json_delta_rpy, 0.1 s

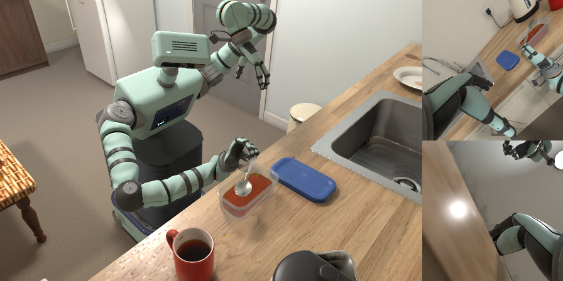R 666 -109 69, 91 -25 33, -29 18 94, 0, tips 12 34 104, 20 42 105, 5 43 105. L 503 66 164, 0 0 -100, -100 0 0, 81, tips 13 10 103, 18 -89 104, 3 -90 105. Camera 1048 -659 616, -56 57 -60, 71 70 0

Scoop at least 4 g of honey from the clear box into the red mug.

{"right": {"position": {"x": 0.0, "y": 0.1, "z": 6.2}}}
